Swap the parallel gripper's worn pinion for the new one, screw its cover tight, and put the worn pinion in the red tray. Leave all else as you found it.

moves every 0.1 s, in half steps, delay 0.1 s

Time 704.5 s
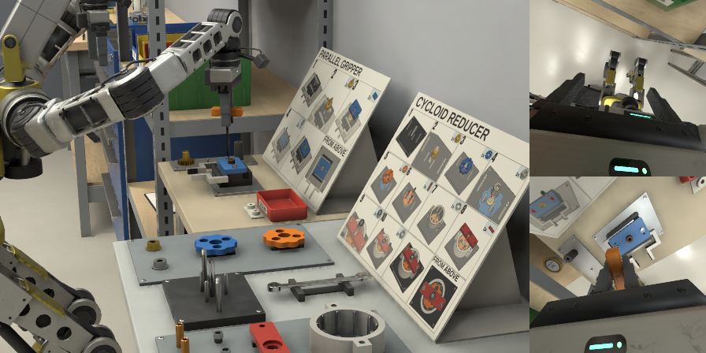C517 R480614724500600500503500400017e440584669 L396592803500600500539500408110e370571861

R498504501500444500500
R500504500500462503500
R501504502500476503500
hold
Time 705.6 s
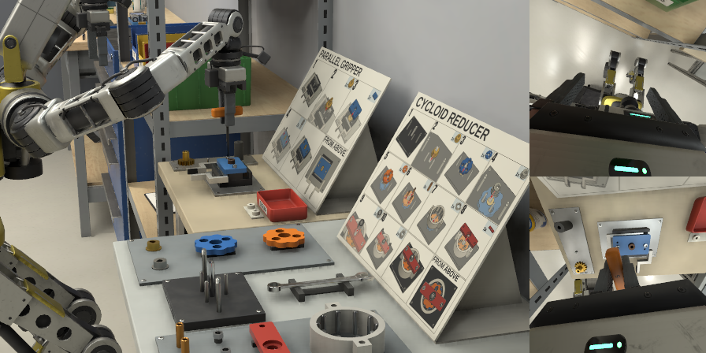C517 R480614724500600500542500409017e440584670 L396592803500600500539500408110e370571861

R500492500
R500496500
Re494490499
hold
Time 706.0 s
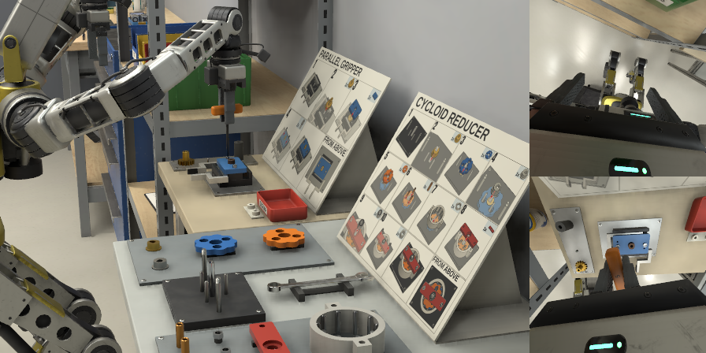C517 R480612724500600500542500409017e440583670 L396592803500600500539500408110e370571861

hold
R498502501500506500500
R498502501500516500500
R500500500500532500500
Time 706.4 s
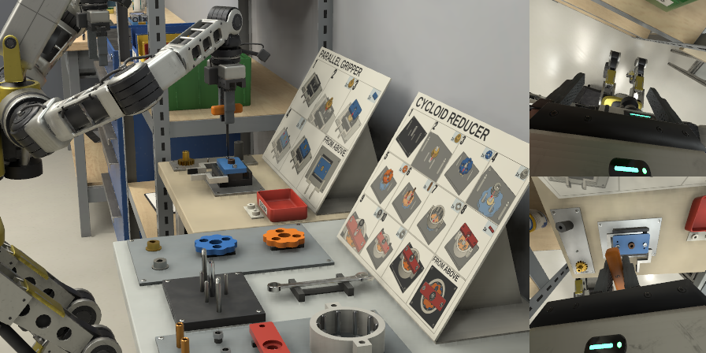C517 R480612724500600500540500408017e440582670 L396592803500600500539500408110e370571861

R500500500500546500500
R501500502500562500500
R501500502500578500500
R499498498502592499500
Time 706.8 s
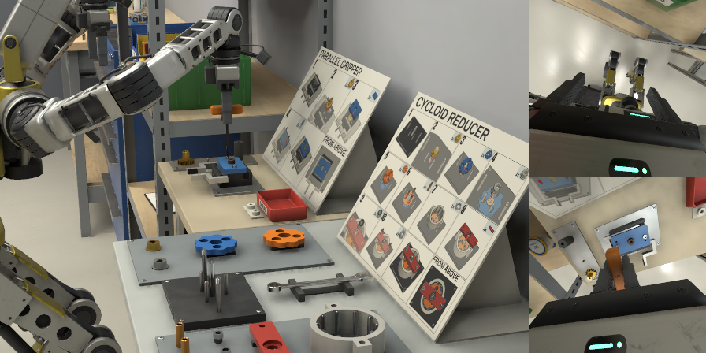C517 R480613724500600500499500400017e440582670 L396592803500600500539500408110e370571861

R499498498502600499500e492488496
R500500500500604500500
R500500503500606500500
R501500502500608500500e494490502
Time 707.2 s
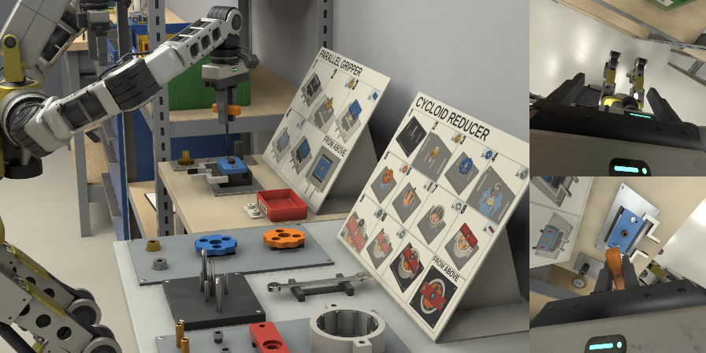C517 R480612724500600500430500429017e439580670 L396592803500600500539500408110e370571861

R502498499500608500500
R502498499500606500500
R499500498502606499500e492486499
R500502500500606500500
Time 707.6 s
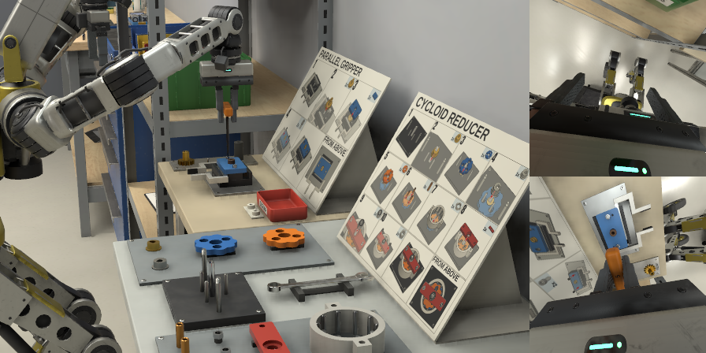C517 R480612724500600500400500503017e437577670 L396592803500600500539500408110e370571861

R498500501500606500500
R501500502500606500500
R500498500500606500500e490484503
R500500500500608500500
